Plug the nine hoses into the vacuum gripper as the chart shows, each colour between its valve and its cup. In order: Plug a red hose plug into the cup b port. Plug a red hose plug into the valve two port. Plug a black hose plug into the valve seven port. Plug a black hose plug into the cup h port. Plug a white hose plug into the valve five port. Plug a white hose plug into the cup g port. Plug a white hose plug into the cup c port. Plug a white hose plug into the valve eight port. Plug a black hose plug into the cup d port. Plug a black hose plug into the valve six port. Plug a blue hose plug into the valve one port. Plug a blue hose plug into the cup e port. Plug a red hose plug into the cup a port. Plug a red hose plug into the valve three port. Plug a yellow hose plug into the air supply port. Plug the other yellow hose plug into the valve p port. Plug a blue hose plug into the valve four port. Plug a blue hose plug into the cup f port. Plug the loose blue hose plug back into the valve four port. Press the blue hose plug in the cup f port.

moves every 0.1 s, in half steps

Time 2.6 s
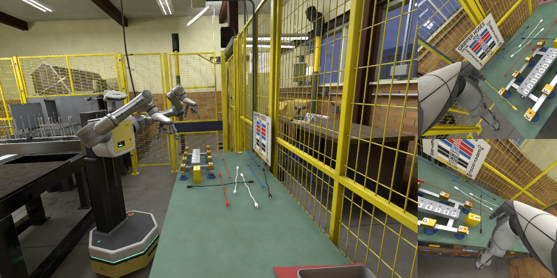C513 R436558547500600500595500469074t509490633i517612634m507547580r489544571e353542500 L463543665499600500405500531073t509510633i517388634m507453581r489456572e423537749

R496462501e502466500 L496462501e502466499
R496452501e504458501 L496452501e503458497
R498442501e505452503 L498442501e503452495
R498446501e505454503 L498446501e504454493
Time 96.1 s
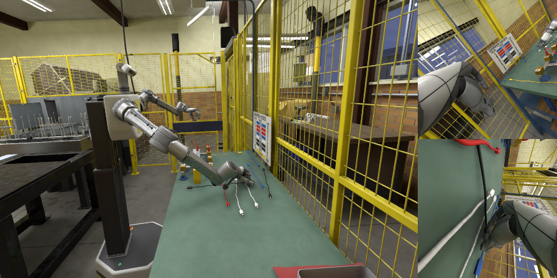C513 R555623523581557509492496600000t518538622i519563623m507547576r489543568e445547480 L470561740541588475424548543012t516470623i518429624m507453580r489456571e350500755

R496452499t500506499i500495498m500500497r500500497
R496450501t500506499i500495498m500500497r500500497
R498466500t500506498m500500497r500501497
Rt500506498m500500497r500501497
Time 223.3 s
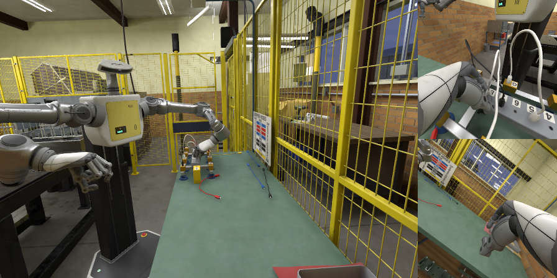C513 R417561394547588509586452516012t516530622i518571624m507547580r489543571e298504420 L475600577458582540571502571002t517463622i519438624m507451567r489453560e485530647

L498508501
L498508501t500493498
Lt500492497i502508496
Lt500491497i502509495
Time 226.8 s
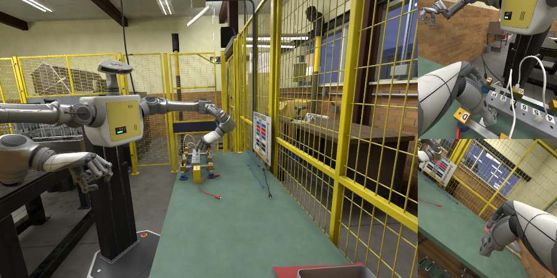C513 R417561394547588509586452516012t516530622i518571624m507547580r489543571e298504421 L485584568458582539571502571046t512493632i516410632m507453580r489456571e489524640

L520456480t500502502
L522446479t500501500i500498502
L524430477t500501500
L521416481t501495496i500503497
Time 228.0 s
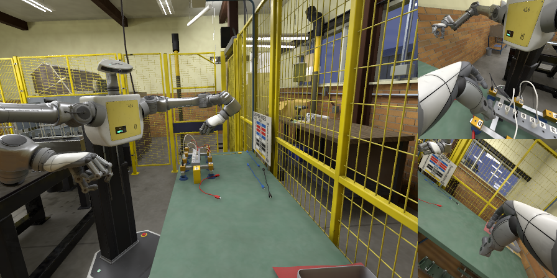C513 R417561394547588509586452516012t516530622i518571624m507547580r489543571e298504420 L491559562458582540571502571018t516474622i518427624m507453580r489456571e491513633

L497500505t500497500i500503500
Lt500499500
Lt500495499i501506498m500500499r500500499
Lt500498500i500501500m500500501r500501500
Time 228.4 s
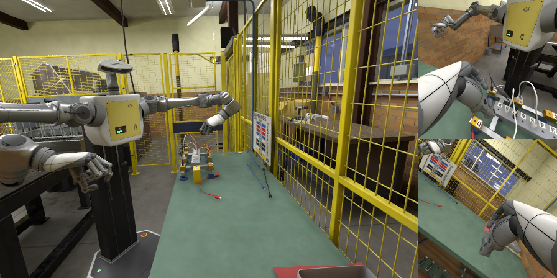C513 R416561394547588509586452516012t516530622i518571624m507547580r489543571e298504420 L491559562458582540571502571014t516471622i518430623m507453580r489456571e491513634

Li500499500m500500501
Lr500500501
L503504505502496499500
L519518505506482491500
L544540507511460480500
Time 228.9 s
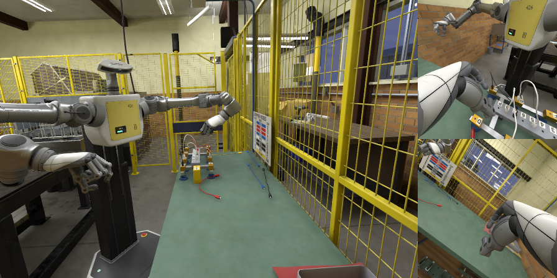C513 R416561394547588509586452516012t516530622i518571624m507547580r489543571e298504420 L491560562458582540569500573013t516470622i518429623m507453581r489457572e491513634

Re502504499 L573560514515440467500e488508540
L605572527515422456500e481512557
L634576540513410450500
L655564556506406444500
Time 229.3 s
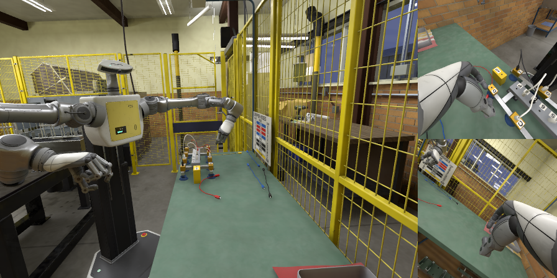C513 R417561394547588509586452516012t516530622i518571624m507547580r489543571e298504421 L513575566463588528517476596013t516470622i518429623m507453581r489456572e487514645

L662544568497410439500
L654520576489420437500
L633498575484436442500
L607480567480452449500
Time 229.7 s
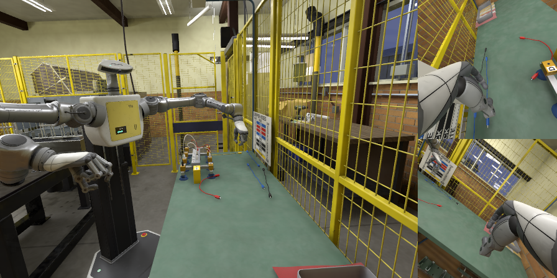C513 R417561394547588509586452516012t516530622i518571624m507547580r489543571e298504421 L546582580490599510454487588013t516470622i518429623m507453581r489456572e480513659

L577472553482468458500
L548476537485480469500
L522484518492490482500
L507494506
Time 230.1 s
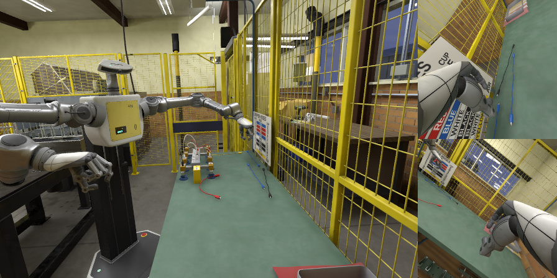C513 R416561394547588509586452516012t516530622i518571624m507547580r489543571e298504420 L558577587509600500439506579013t516470622i518429623m507453581r489456572e475512666

hold
hold
hold
L497496503498500500500
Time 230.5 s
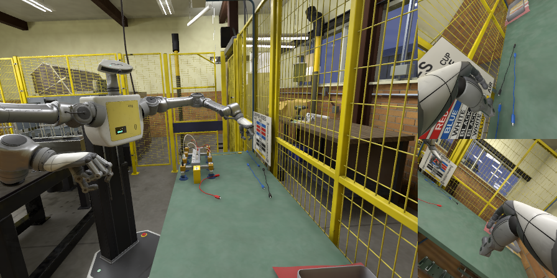C513 R417561394547588509586452516012t516530622i518571624m507547580r489543571e298504420 L559577587511599500439507579013t516470622i518429623m507453581r489456572e475512666

hold
L501496504499500498500
L510492509496496493500e497498503
L523480522489492485500e491492512
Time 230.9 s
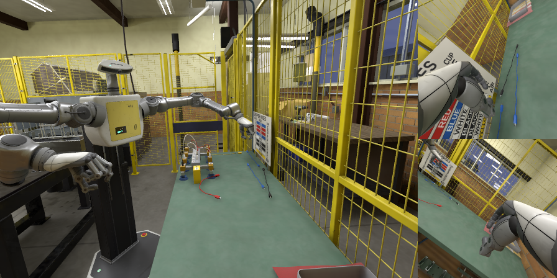C513 R417561394547588509586452516012t516530622i518571624m507547580r489543571e298504420 L560576588515599497438511578013t516470622i518429623m507453581r489456572e474512667

L531466533484490475500e482488522
L527452540477492469500e471484534
L511446538473500468500e463482540
L488442532470512472500e459476541
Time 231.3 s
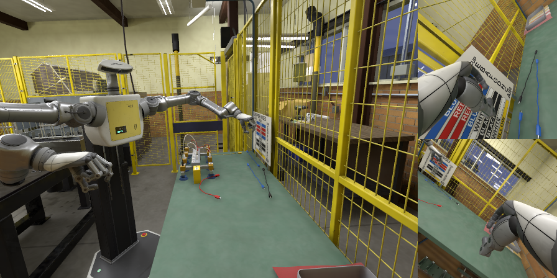C513 R417561394547588509586452516012t516530622i518571624m507547580r489543571e298504420 L566567594533593485439533572013t516470622i518429623m507453581r489456572e468508674

L457450524470524480500e455474540
L425462518474532489500e453472540
L400482514481538501500e457468532
L389498515489540512500e463466524
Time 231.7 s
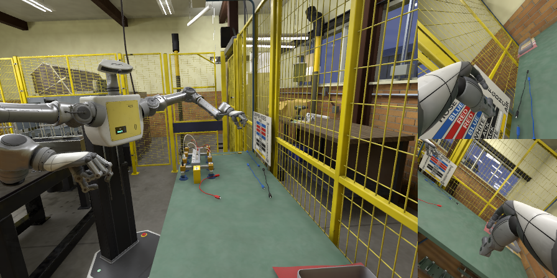C513 R416561394547588509586452516012t516530622i518571624m507547580r489543571e298504420 L550559597533586461460551576013t516470622i518429623m507453581r489456572e458501683

L391508515494538517500e471474517
L409510516497530518500e478484513
L441510512500520515500
L471506507500510508500
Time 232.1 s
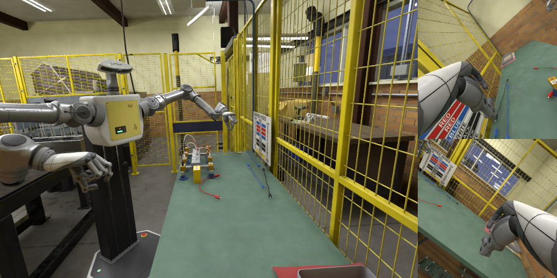C513 R416561394547588509586452516012t516530622i518571624m507547580r489543571e298504420 L534561600517588455469548582013t516470622i518429623m507453581r489456572e452496686

hold
hold
hold
hold
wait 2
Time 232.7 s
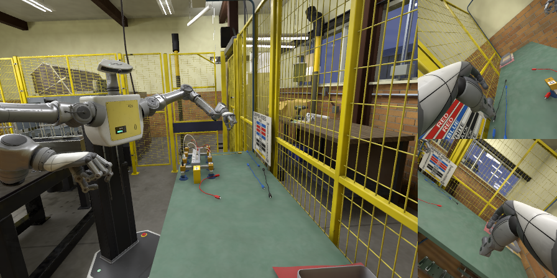C513 R417561394547588509586452516012t516530622i518571624m507547580r489543571e298504420 L533561600516588455470548582013t516470622i518429623m507453581r489456572e452496686

L498498500
hold
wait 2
B500500501
B500499507
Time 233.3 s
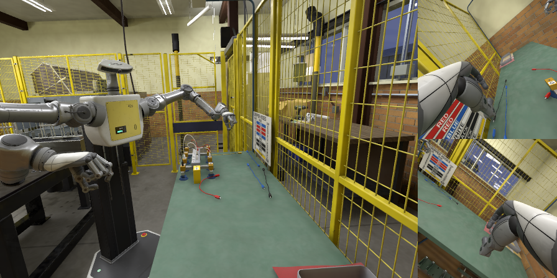C513 R417561395547588509586452516012t516530622i518571624m507547580r489543571e298504420 L533561600516588455469548582013t516470622i518429623m507453581r489456572e452496686

L498498501 B500498516
B500497527
B500496537
B501494546
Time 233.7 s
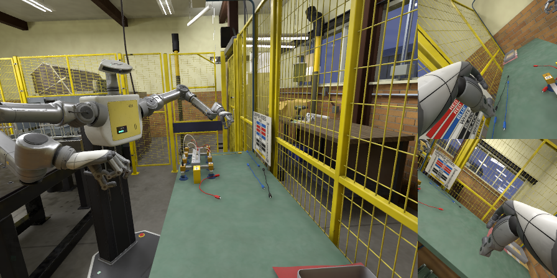C513 R431561400546588513584452524012t516530622i518571624m507547580r489543571e309504416 L529561615520588457462548579013t516470622i518429623m507453581r489456572e442496692

B501493554
B501493562
B500493569
B501492574
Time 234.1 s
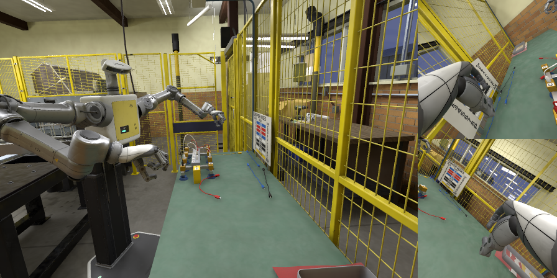C513 R460561415543588522579452539012t516530622i518571624m507547580r489543571e335504408 L517561644528588461448548571013t516470622i518429623m507453581r489456572e418496704

B501491578
B501490582
B501490584
B501490584
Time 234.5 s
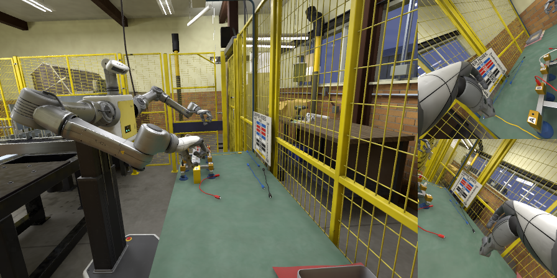C513 R492561442537588531567452556012t516530622i518571624m507547580r489543571e371504406 L492561678536588469433548557013t516470622i518429623m507453581r489456572e384496712

B501491583
B501491581
B501491577
B501491572
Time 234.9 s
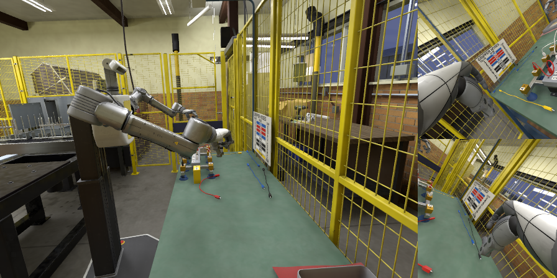C513 R516561474529588539552452570012t516530622i518571624m507547580r489543571e407504412 L462561704543588478422548540013t516470622i518429623m507453581r489456572e348496713

B501492566
B500493560
B500495552
B501495543
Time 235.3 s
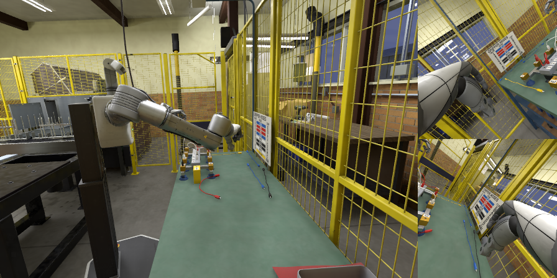C513 R528561501522588543540452578012t516530622i518571624m507547580r489543571e433504422 L437561718546588485416548526013t516470622i518429623m507453581r489456572e321496707

B501496533
B500497524
B500499514
hold
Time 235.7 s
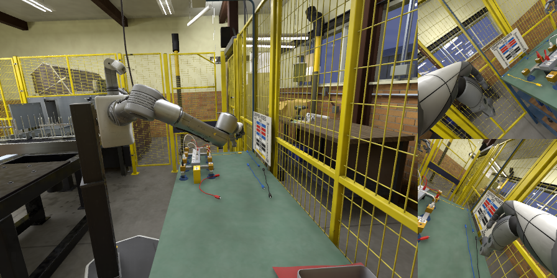C513 R531561511519588544535452580012t516530622i518571624m507547580r489543571e443504427 L427561723547588488415548521013t516470622i518429623m507453581r489456572e310496704

hold
hold
hold
R500500484499512496500
R503502472496524493500
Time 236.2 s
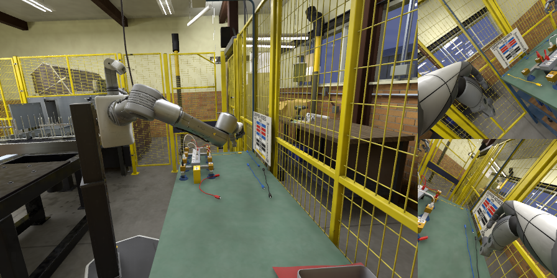C513 R532561510522587544537451579012t516530622i518571624m507547580r489543571e442503427 L427561723546588488415548521013t516470622i518429623m507453581r489456572e310496704

R504506474492532490500
R510510486490534489500
R511516488488536491500
R516516487487538493500
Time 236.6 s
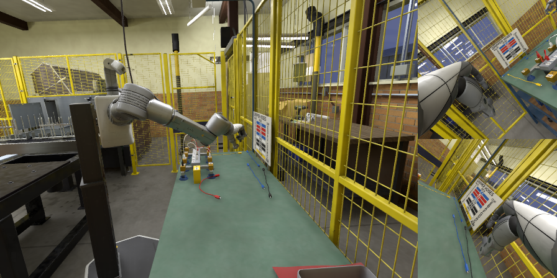C513 R535563506536588531552453572012t516530622i518571624m507547580r489543571e437505424 L427561723547588488415548521013t516470622i518429623m507453581r489456572e310496704

R518512486487538493500
R519510488487536495500
R517510490485536494500
R518510492483536496500
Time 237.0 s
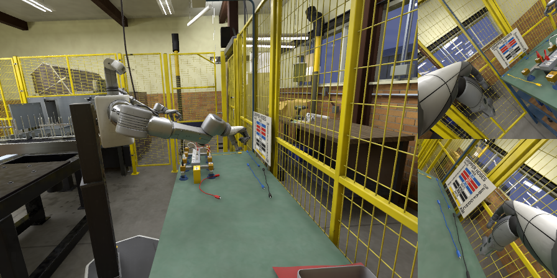C513 R539566503544589512568458560012t516530622i518571624m507547580r489543571e436520422 L427561723546588488415548521013t516470622i518429623m507453581r489456572e310496704

R520512493482536497500
R520510493482536499500
R521512491481534501500
R521512491481534503500
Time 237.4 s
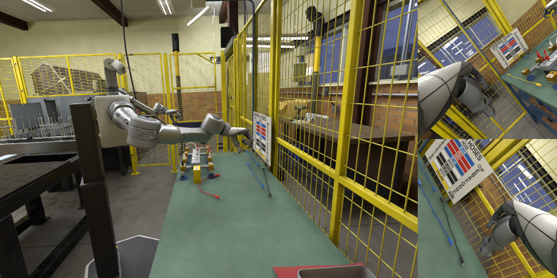C513 R544569500545589490581465546012t516530622i518571624m507547580r489543571e443529426 L427561723546588488415548521013t516470622i518429623m507453581r489456572e310496704

R521512491479532503500
R522510493476532504500
R522510493476532506500
R522512493476532506500
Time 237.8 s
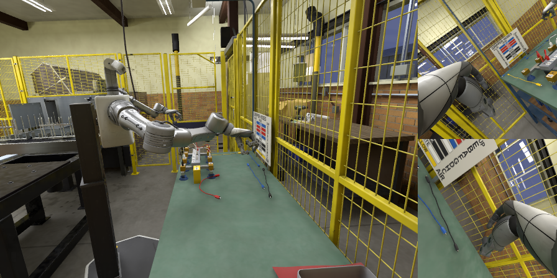C513 R549572497536587467591474531012t516530622i518571624m507547580r489543571e453536435 L427561723546588488415548521013t516470622i518429623m507453581r489456572e310496704

R525514492476530506500
R525516492475528508500
R525520490473528510500
R527524490473528510500
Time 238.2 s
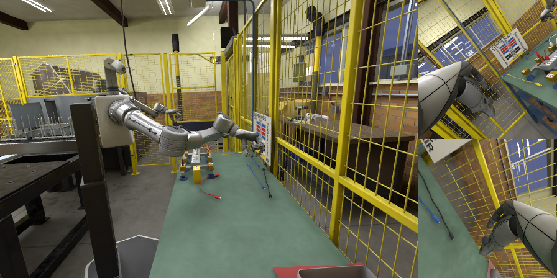C513 R553575495524582448597482517012t516530622i518571624m507547580r489543571e464543447 L427561723546588488415548521013t516470622i518429623m507453581r489456572e310496704

R529532491473528510500
R532542489473526510500
R533560486473524510500
R536578482473524508500
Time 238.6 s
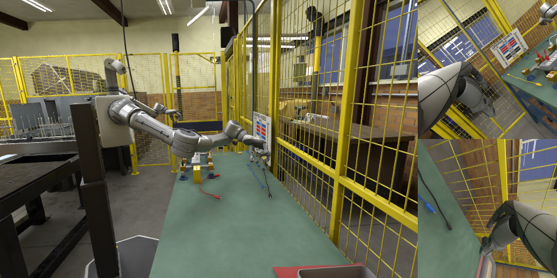C513 R560585491504570429600493498012t516530622i518571624m507547580r489543571e472549462 L427561723546588488415548521013t516470622i518429623m507453581r489456572e310496704

R536590482478520507500
R533592484482514506500
R526580486484510504500
R519560488489506501500e512520557
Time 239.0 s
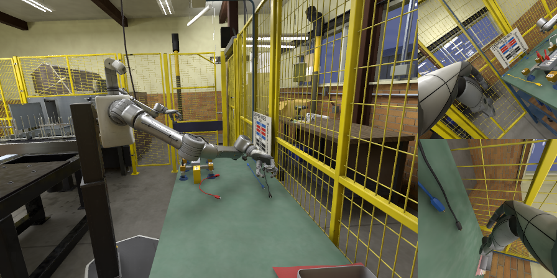C513 R566603488490559420599497486012t516530622i518571624m507547580r489543571e476558478 L427561723546588488415548521013t516470622i518429623m507453581r489456572e310496704

R510532494494502499500
hold
hold
R499498498500500500500
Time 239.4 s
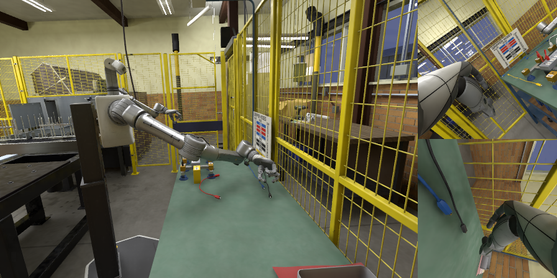C513 R568607487490557419599496485012t516530622i518571624m507547580r489543571e477559482 L427561723546588488415548521013t516470622i518429623m507453581r489456572e310496703

hold
hold
hold
hold
R499496498
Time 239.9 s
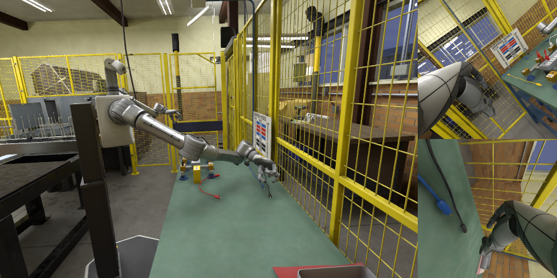C513 R568607487489557419599497485012t516530622i518571624m507547580r489543571e477559482 L427561723546588488415548521013t516470622i518429623m507453581r489456572e310496704

hold
R498498500
hold
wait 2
R500520492
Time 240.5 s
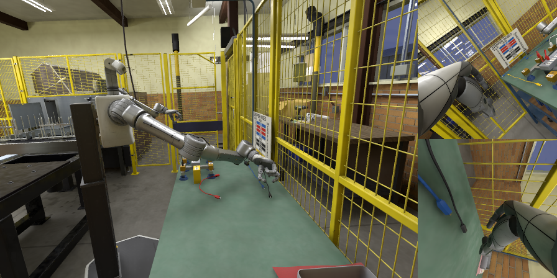C513 R568607487489557419599497485012t516530622i518571624m507547580r489543571e477559482 L427561723546588488415548521013t516470622i518429623m507453581r489456572e310496704

R502544486
R502558484
R503560486
R501552490502500499500
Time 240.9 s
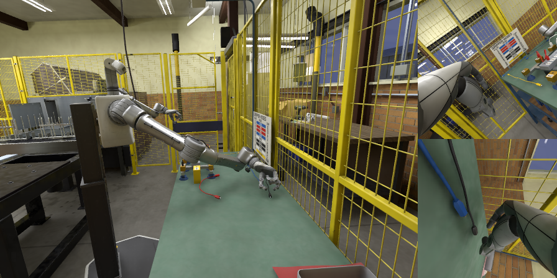C513 R569618485489557418599497484012t516530622i518571624m507547580r489543571e476563486 L427561723546588488415548521013t516470622i518429623m507453581r489456572e310496704

R499542496
R497530497
R499520498
R499510498
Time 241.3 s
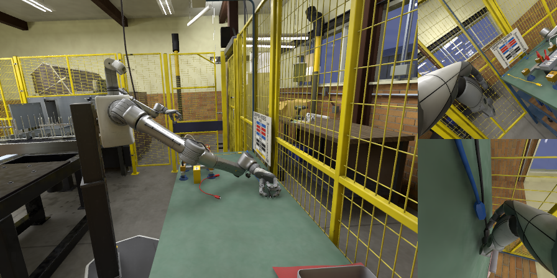C513 R569625484489557419599496484013t516530622i518571624m507547580r489543571e475566489 L427561723546588488415548521013t516470622i518429623m507453581r489456572e310496704

hold
hold
Rt500503500i500496500
Rt500504500i500495500
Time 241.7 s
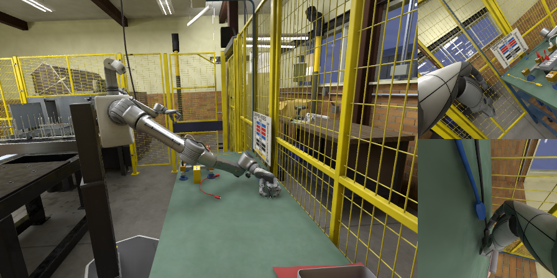C513 R569625484489558419599496484013t516530622i518570624m507547580r489543571e475566490 L427561723547588488415548521013t516470622i518429623m507453581r489456572e310496704

Ri501495500
Rt501505500i501494500
hold
R497510497t501505500i501494499
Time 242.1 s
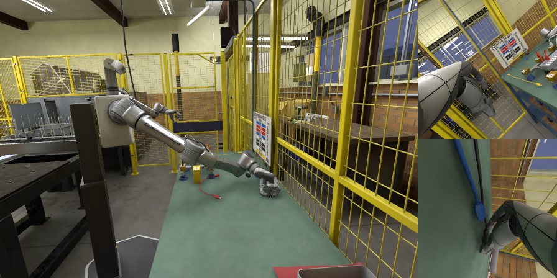C513 R569624484489558419599496484008t517533622i518567625m507547580r489543571e475566490 L427561723547588488415548521013t516470622i518429623m507453581r489456572e310496704

Rt501505500i501493499
Rt501505500i501493499
R497506497t501505500i501493499
R497496497t500501500i501495499
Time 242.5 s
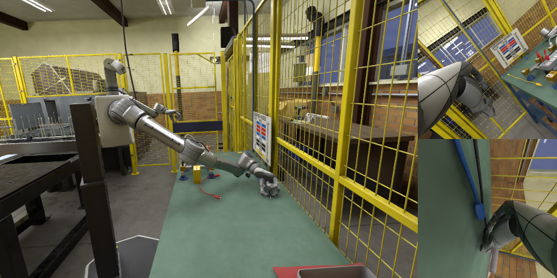C513 R569624484490558419599496484003t517536623i518564625m507547580r489543571e475566490 L427561723547588488415548521013t516470622i518429623m507453581r489456572e310496704

R497484497t500505498i501493496m500500499r500500499
R497470495t501510496i502489493m500500497r500500497
R497456497t501511496i502490494m500500496r500500497
R496450499t501507498i501495498r500500497
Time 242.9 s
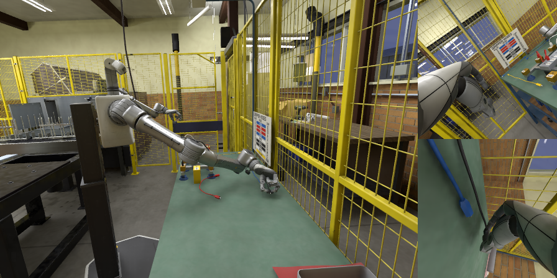C513 R569619484489558419599496485002t517536622i519561623m507547577r489543569e475564486 L427561723546588488415548521013t516470622i518429623m507453581r489456572e310496704

R498458500t501506498m500500497r500500497
R498478500t501508498i501493497m500500497r500500497e508486500
Rt501506498i501494497m500500497r500500497
Rm500500497r500501497
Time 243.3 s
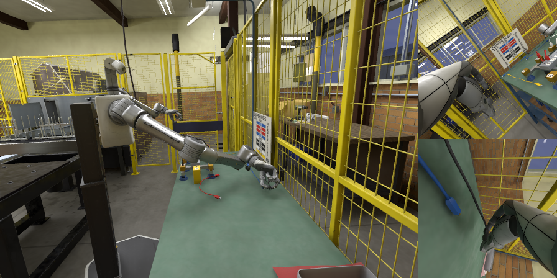C513 R569614484489558419599496484002t517536622i519562624m507547573r489544565e476561483 L427561723546588488415548521013t516470622i518429623m507453581r489456572e310496704

R499500498m500500497r500501497
Rm500500497r500501497
hold
R498496500m500501498r500501498
R499476512506496501500
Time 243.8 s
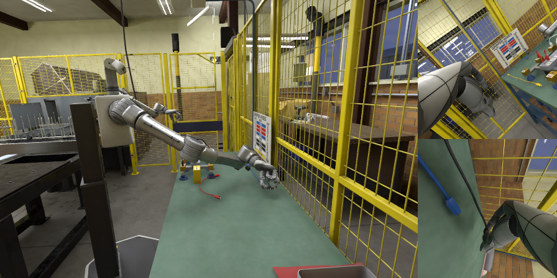C513 R569614485489558419599497485002t517536622i519562624m507548569r489545561e476561483 L427561723546588488415548521013t516470622i518429623m507453581r489456572e310496704

R502450525512492503500
R502428540517488504500t501507498m500501499r500501500
R501414546522484504500t501508498i501492497
R502408550524482504500t501510497i502491496
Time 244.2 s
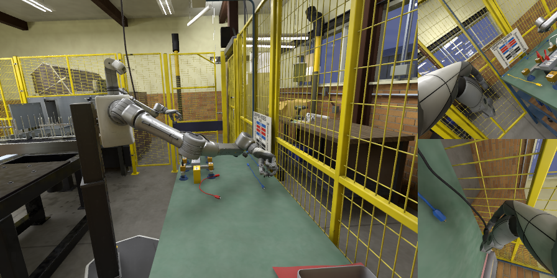C513 R569599494496568427600500495003t517537622i519562624m507549568r489546560e477555477 L427561723546588488415548521013t516470622i518429623m507453581r489456572e310496704

R502408550525484506500t501511496i502490495e513456483
R503406552525484506500t501512496i502488494e517454492
R503404552525484506500t501513495i502487493e515456498
R503404552525484506500t501513495e516458504
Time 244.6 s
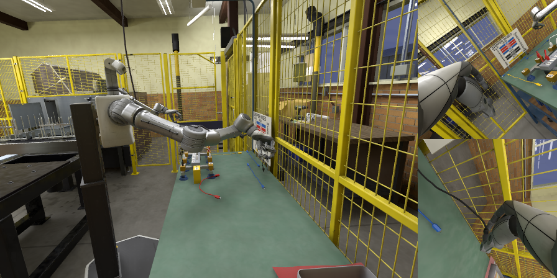C513 R570580505501580439600505507002t517537622i519562624m507549568r489546560e479546474 L427561723546588488415548521013t516470622i518429623m507453581r489456572e310496704

R504404550525484506500t501513495e518456509
R505404553525484506500t501513495
R504404550527484507500t501513495
R503406552527484507500t501513495
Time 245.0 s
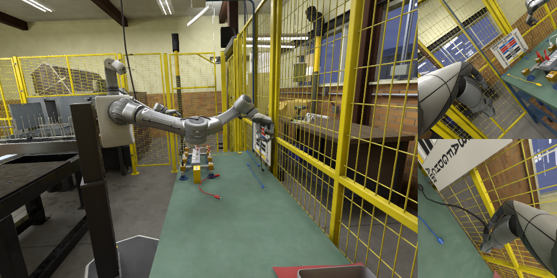C513 R572561517503589455598507520002t517537622i519562624m507549568r489546560e483538475 L427561723546588488415548521013t516470622i518429623m507453581r489456572e310496704

R501410552527484507500t501512496i502489495
R498412555527484509500t501508498i501493497
R493414558529484509500t501506498i501494498
R480434563531484510500i501495498
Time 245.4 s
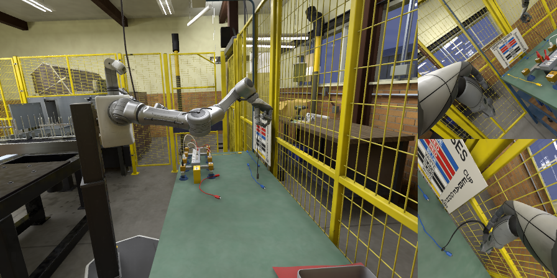C513 R571543531501597474594508533003t517537622i519562624m507549568r489546560e486530481 L427561723546588488415548521013t516470622i518429623m507453581r489456572e310496704

R465462563531484510500i501494497
R449506553531484510500
R435544537532484512500t501508497i502492496
R429570521530486512500t501509497i502491496e467566450
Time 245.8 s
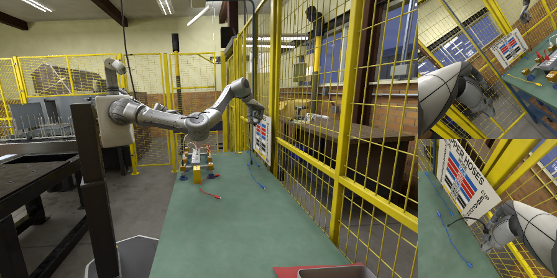C513 R559546542496600495589506546002t517537622i519562624m507549568r489546560e485535479 L427561723546588488415548521013t516470622i518429623m507453581r489456572e310496704

R430576509530488514500t501511497i502489495
R429578504530488514500t501512496i501488494
R426580506528488513500t501513495i502487493
R424580505527490515500t502513495
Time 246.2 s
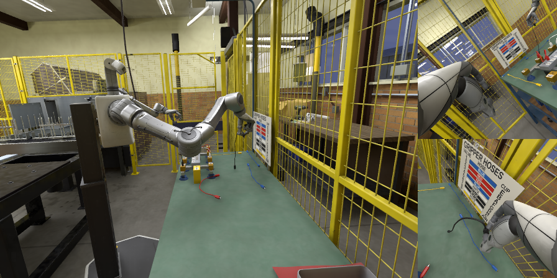C513 R546560545488599512585504553002t518537622i519562624m507549568r489546560e475549468 L427561723546588488415548521013t516470622i518429623m507453581r489456572e310496704

R422576505527490517500t501513495
R418570504529490518500t501513495
R414566505529490518500
R408560505527492517500
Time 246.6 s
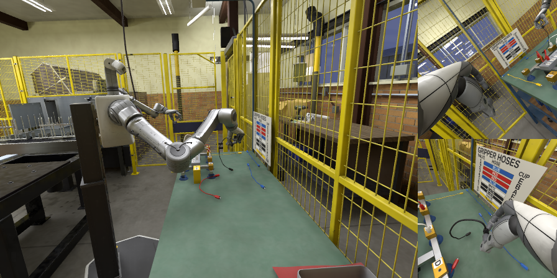C513 R527576548475592531580502560002t518537622i519562624m507549568r489546560e463563460 L427561723546588488415548521013t516470622i518429623m507453581r489456572e310496704

R405554507525494517500
R404548511521494516500
R404546513519494515500
R408546514514496510500
